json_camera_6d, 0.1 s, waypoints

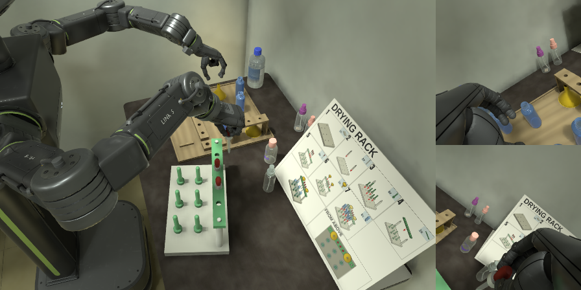R 29 -34 853, 4 61 79, 96 -23 13, 6, tips 12 28 104, 20 48 105, 5 45 105, -8 35 50, -18 34 45. L -12 -233 1148, 11 79 60, -94 28 -20, 30, tips 12 -18 104, 20 -61 105, 5 -61 105, -9 -33 56, -18 -33 50. Base. Camera 875, -1 -67 -75
{"right": {"position": [0.029, -0.034, 0.853], "rotation": [-0.264, -0.761, 0.593, 0.964, -0.232, 0.132], "gripper": 0.006, "thumb": [0.012, 0.028, 0.104], "index": [0.020, 0.048, 0.105], "middle": [0.005, 0.045, 0.105], "ring": [-0.008, 0.035, 0.050], "little": [-0.018, 0.034, 0.045]}, "left": {"position": [-0.012, -0.233, 1.148], "rotation": [0.328, 0.541, -0.774, -0.938, 0.285, -0.198], "gripper": 0.030, "thumb": [0.012, -0.018, 0.104], "index": [0.020, -0.061, 0.105], "middle": [0.005, -0.061, 0.105], "ring": [-0.009, -0.033, 0.056], "little": [-0.018, -0.033, 0.050]}, "base": [0.000, 0.000, 0.000]}

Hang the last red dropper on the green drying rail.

{"right": {"position": [0.024, 0.005, 0.824], "rotation": [-0.173, -0.752, 0.636, 0.985, -0.142, 0.100], "gripper": 0.000, "thumb": [0.014, 0.034, 0.103], "index": [0.019, 0.043, 0.104], "middle": [0.005, 0.045, 0.105], "ring": [-0.008, 0.035, 0.050], "little": [-0.018, 0.034, 0.045]}, "left": {"position": [0.000, -0.264, 1.211], "rotation": [0.300, 0.620, -0.725, -0.951, 0.251, -0.179], "gripper": 0.030, "thumb": [0.012, -0.018, 0.104], "index": [0.020, -0.061, 0.105], "middle": [0.005, -0.061, 0.105], "ring": [-0.009, -0.033, 0.056], "little": [-0.018, -0.033, 0.050]}, "base": [0.000, 0.000, 0.000]}
